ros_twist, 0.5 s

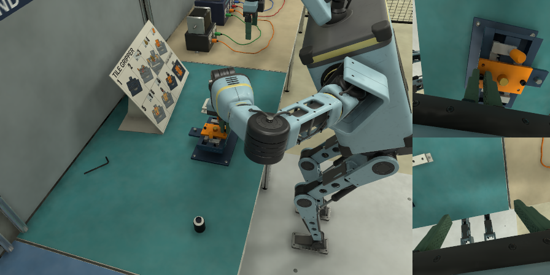R 409 -138 256, 0 0 -100, 0 -100 0, 110. L 411 277 91, 0 0 -100, 100 -4 0, 9. Base. Camera 176 1073 880, 26 -66 -70, -95 -30 -7

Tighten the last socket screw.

right_twist: {linear: {x: 0.000, y: 0.000, z: 0.000}, angular: {x: 0.00, y: 0.00, z: 0.00}}
right_gripper: {position: 0.110}
left_twist: {linear: {x: 0.000, y: 0.000, z: 0.002}, angular: {x: 0.00, y: 0.00, z: -2.08}}
left_gripper: {position: 0.000}
cmd_vel: {linear: {x: 0.000, y: 0.000}, angular: {z: 0.000}}
